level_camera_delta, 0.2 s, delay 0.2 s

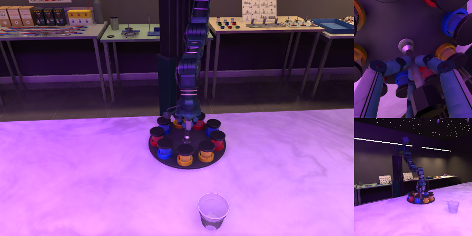R 43 587 853, 0 96 29, -2 -29 96, 9, tips 0 -13 152, 11 6 153, -11 6 152. Base. Camera 671, 0 54 84, 100 0 0

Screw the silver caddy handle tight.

R500500501500464501504t500498500i502502500m498501500 B500500500
